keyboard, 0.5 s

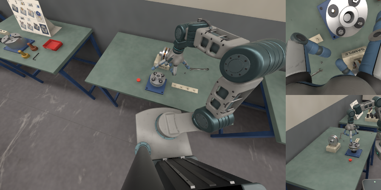R 194 539 448, 0 100 0, -5 0 100, 22, tips 0 -21 128, 124 0 138, 0 21 128, -124 0 138. Base. Camera 684, 0 91 42, 100 0 0

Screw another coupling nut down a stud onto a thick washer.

> d101 f50 w44 q2 x1
